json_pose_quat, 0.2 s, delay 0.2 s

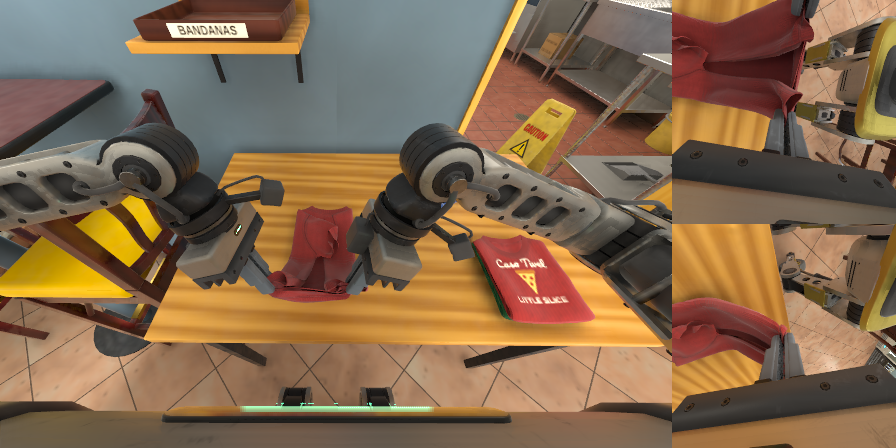R 256 -28 189, -20 34 -92, -98 -3 20, 4. L 256 107 190, -21 -34 -92, -98 4 20, 4. Base. Head 0 52. Camera 115 0 516, 62 0 -79, 0 -100 0
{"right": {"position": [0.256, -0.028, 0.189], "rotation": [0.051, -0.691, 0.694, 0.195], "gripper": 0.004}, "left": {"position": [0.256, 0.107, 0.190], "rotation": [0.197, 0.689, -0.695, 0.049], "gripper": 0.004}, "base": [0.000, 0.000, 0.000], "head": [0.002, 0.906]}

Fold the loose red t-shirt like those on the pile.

{"right": {"position": [0.256, -0.027, 0.225], "rotation": [0.031, -0.690, 0.690, 0.214], "gripper": 0.000}, "left": {"position": [0.255, 0.107, 0.225], "rotation": [0.215, 0.687, -0.694, 0.031], "gripper": 0.006}}
